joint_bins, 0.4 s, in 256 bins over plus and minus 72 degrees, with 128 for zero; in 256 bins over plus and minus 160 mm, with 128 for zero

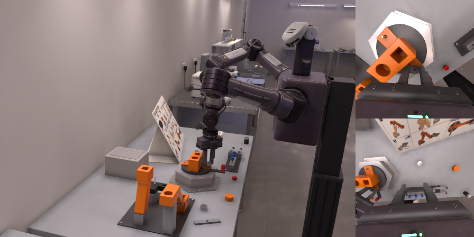R joints 125 23 -118 99 -72 29 -23, 486 -99 1043, 0 0 -100, 10 -99 0, 46. L joints 112 32 -124 119 -62 6 -49, 396 124 904, 0 0 -100, -67 -75 0, 26. Torso joints 729. Base. Camera 43 1473 1525, 34 -90 -29, -93 -36 4

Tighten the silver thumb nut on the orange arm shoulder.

128 128 128 128 128 128 128 107 128 128 128 128 128 128 129 95 128 128 128 128
